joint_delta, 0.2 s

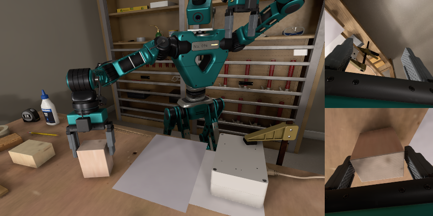R joints 39 69 -22 71 -113 93 -173, 447 -584 937, 13 -4 -99, 30 95 0, 94. L joints 123 11 -79 87 -57 106 -96, 347 -11 1226, 0 0 -100, 0 100 0, 94. Torso joints 206. Camera 936 -525 1250, -88 29 -39, 33 94 -6

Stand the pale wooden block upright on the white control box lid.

R479495496495500472500500
